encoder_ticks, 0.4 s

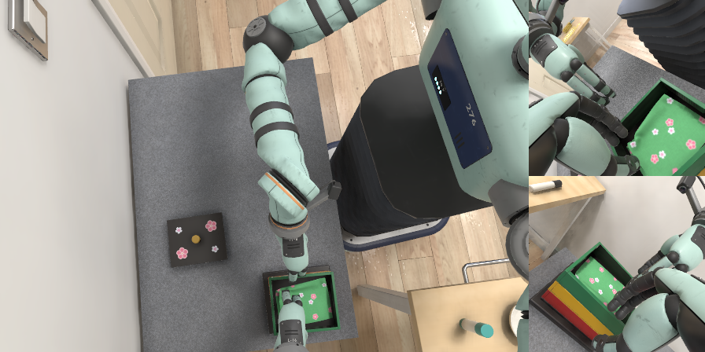R joints 73 13 -58 97 82 -83 32, 394 165 154, 0 0 -100, 16 99 0, 28, tips 12 19 104, 17 60 105, 3 60 105. L joints 69 86 -70 108 147 -71 -56, 424 267 154, 0 0 -100, 16 99 0, 22, tips 12 -22 104, 18 -57 105, 3 -57 105. Torso joints 210. Base. Camera 440 169 918, -3 -21 -98, -97 23 -2
2882,2191,1389,3147,2986,1104,2410,28,12,19,104,17,60,105,3,60,105,2828,3023,1253,3272,3725,1242,1408,22,12,-22,104,18,-57,105,3,-57,105,210,0,0,2048

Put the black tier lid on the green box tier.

2850,2271,1387,3264,2993,1085,2455,41,13,13,104,17,66,105,3,66,105,2861,2936,1246,3220,3678,1260,1476,30,12,-19,105,18,-60,105,3,-60,105,210,0,0,2048
